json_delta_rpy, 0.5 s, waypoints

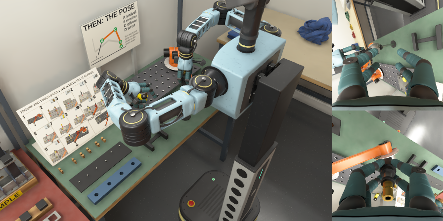R 313 30 1115, 0 0 -100, -47 88 0, 12, tips 19 -13 130, 19 15 130, -19 13 129, -19 -11 130. L 334 250 1130, -31 -67 -67, 23 63 -74, 38, tips 18 27 131, 19 -27 131, -19 -27 131, -19 27 131. Base. Camera -360 886 1987, 48 -52 -70, -74 -68 -1

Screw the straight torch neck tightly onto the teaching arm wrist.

{"right": {"position": {"x": 0.0, "y": 0.0, "z": 0.3}, "rotation": {"roll": -0.1, "pitch": 0.1, "yaw": 10.9}, "grip": 0.19, "thumb": {"thumb_x": 0.3, "thumb_y": -6.5, "thumb_z": 0.4}, "index": {"index_x": 0.0, "index_y": 6.4, "index_z": 0.0}, "middle": {"middle_x": 0.0, "middle_y": 6.4, "middle_z": 0.2}, "ring": {"ring_x": 0.0, "ring_y": -7.8, "ring_z": 0.4}}, "left": {"position": {"x": 0.2, "y": -0.2, "z": 0.0}, "rotation": {"roll": 0.1, "pitch": 0.1, "yaw": 0.0}, "thumb": {"thumb_x": 0.0, "thumb_y": -0.1, "thumb_z": 0.0}, "index": {"index_x": 0.0, "index_y": -0.3, "index_z": -0.1}, "middle": {"middle_x": 0.0, "middle_y": 0.0, "middle_z": 0.1}, "ring": {"ring_x": 0.0, "ring_y": -0.5, "ring_z": 0.1}}}
